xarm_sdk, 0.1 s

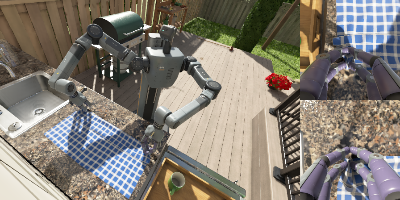R 224 -629 28, -23 24 -94, 71 70 1, 0, tips 22 -7 178, 22 8 178, -22 7 177, -22 -15 178. L 637 -254 27, 29 -31 -91, -70 -71 1, 0, tips 22 5 177, 22 -9 178, -22 -19 175, -22 3 175. Camera 1011 -460 864, -66 28 -69, 25 96 14
right.set_servo_cartesian([224.3, -629.0, 27.9, 179.6, -19.4, 134.9])
right.set_gripper_position(0)
right.move_thumb(22.2, -6.9, 177.8)
right.move_index(22.1, 8.2, 178.4)
right.move_middle(-22.1, 6.9, 177.3)
right.move_ring(-22.1, -14.5, 177.9)
left.set_servo_cartesian([637.0, -254.1, 27.3, 179.1, -25.0, -44.4])
left.set_gripper_position(0)
left.move_thumb(22.0, 4.7, 177.2)
left.move_index(22.1, -8.7, 177.7)
left.move_middle(-22.1, -18.5, 175.1)
left.move_ring(-22.1, 2.7, 174.6)

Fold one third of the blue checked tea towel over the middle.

right.set_servo_cartesian([225.7, -627.0, 23.0, 179.0, -20.0, 135.4])
right.move_thumb(22.2, 4.7, 172.8)
right.move_index(22.1, -7.8, 170.9)
right.move_middle(-22.1, -6.1, 171.3)
right.move_ring(-22.1, -0.6, 171.8)
left.set_servo_cartesian([637.6, -254.7, 23.7, 179.0, -25.0, -44.4])
left.move_thumb(22.0, -9.3, 170.4)
left.move_index(22.1, 10.4, 168.2)
left.move_middle(-22.1, -4.1, 170.4)
left.move_ring(-22.1, -9.9, 168.6)
